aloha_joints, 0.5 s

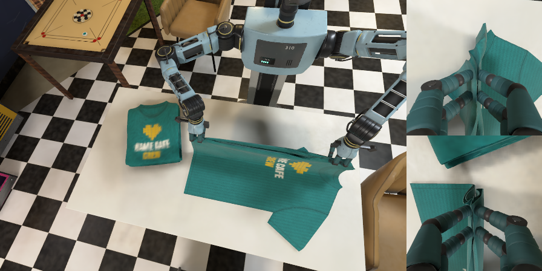R joints 81 64 -75 107 83 -92 -138, 488 -289 149, 14 0 -99, -99 0 -14, 1, tips 18 -10 129, 19 7 128, -19 8 129, -19 -9 129. L joints -36 134 26 107 -65 57 37, 489 288 150, 14 0 -99, 99 0 14, 2, tips 19 10 129, 19 -8 129, -19 -9 129, -19 10 129. Torso joints 655. Base. Camera 870 -95 1064, -39 -17 -91, -21 97 -10
[-0.635, 2.344, 0.449, 1.872, -1.141, 0.998, 0.641, 0.02, 0.019, 0.010, 0.129, 0.019, -0.008, 0.129, -0.019, -0.009, 0.129, -0.019, 0.010, 0.129, 1.409, 1.122, -1.302, 1.871, 1.448, -1.603, -2.409, 0.01, 0.018, -0.010, 0.129, 0.019, 0.007, 0.128, -0.019, 0.008, 0.129, -0.019, -0.009, 0.129, 0.655, 0.000, 0.000, 0.000]

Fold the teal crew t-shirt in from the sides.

[-0.735, 2.354, 0.561, 1.743, -1.177, 1.010, 0.617, 0.00, 0.019, -0.011, 0.117, 0.019, 0.022, 0.108, -0.019, 0.022, 0.107, -0.019, -0.022, 0.107, 1.451, 1.043, -1.317, 1.745, 1.406, -1.569, -2.458, 0.00, 0.018, 0.011, 0.117, 0.019, -0.021, 0.109, -0.019, -0.023, 0.108, -0.019, 0.022, 0.108, 0.655, 0.000, 0.000, 0.000]
